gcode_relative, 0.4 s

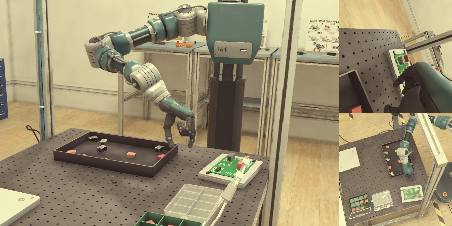R 482 -103 806, 34 11 -93, -27 96 1, 24, tips 15 20 124, 15 74 126, 6 44 74, -10 40 66, -21 39 60. Base. Camera 1631 69 1205, -95 -17 -26, -19 98 3

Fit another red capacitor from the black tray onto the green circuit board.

G91 G1 X-7.4 Y-33.5 Z0.6 A3.8 B-13.1 C24.8 S24.6
